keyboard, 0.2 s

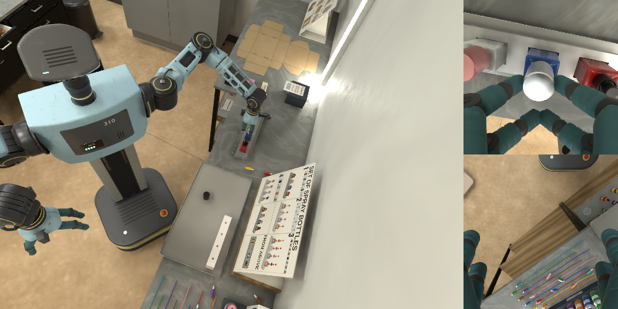R -369 799 190, 0 100 0, 85 0 52, 112, tips 19 -66 131, 19 66 131, -19 66 131, -19 -66 131. L 216 1088 793, 0 100 4, -15 4 -99, 22, tips 19 17 131, 19 -21 132, -19 -6 127, -19 5 127. Base. Camera 1198, 11 86 50, 99 -13 0

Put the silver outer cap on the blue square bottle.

L> f7 s1 x15 ring 0 1 0
